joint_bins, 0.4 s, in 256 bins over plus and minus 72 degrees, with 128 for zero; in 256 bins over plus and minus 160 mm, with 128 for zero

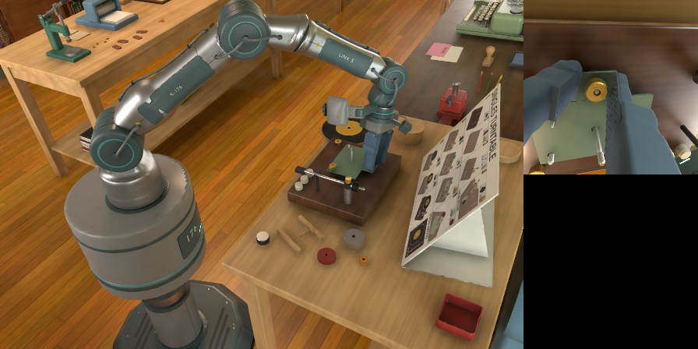R joints -22 50 72 -9 68 -121, 632 201 73, -12 -20 -97, -53 -81 23, 28. Torso joints 133. Base. Camera 663 -803 876, -25 73 -63, 97 24 -10

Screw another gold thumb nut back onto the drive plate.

125 120 144 115 105 58 67 128 128 128 128
